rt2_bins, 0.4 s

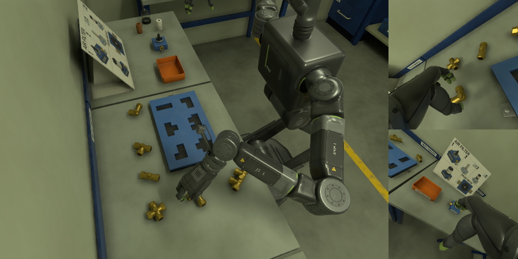R 254 -460 224, 0 0 -100, 100 0 0, 96, tips 15 -12 123, 21 106 124, 4 106 125, -13 107 122, -28 104 102. L 522 328 56, 0 0 -100, -96 -29 0, 61, tips 15 -9 124, 24 -85 126, 6 -85 126, -10 -40 66, -21 -39 60. Camera 610 658 835, -17 -58 -80, -96 28 -1

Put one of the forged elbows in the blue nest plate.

0 128 128 128 128 128 128 0 128 128 128 128 128 128 128 128 128 128 128 128 128 128 128 128 130 115 128 128 130 93 128 128 128 128 128 128 128 128 128 128 128 128 128 128 128
